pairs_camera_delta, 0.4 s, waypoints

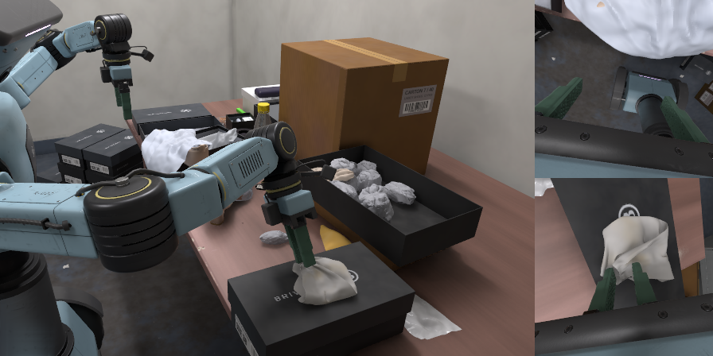R 66 141 772, 29 95 13, 33 3 -94, 24. L -391 -191 1188, -2 89 46, 43 42 -80, 110. Camera 1268, 2 -89 -46

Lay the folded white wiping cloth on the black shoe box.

R: position x=+1 y=+3 z=+0 | L: position x=+0 y=+0 z=+0
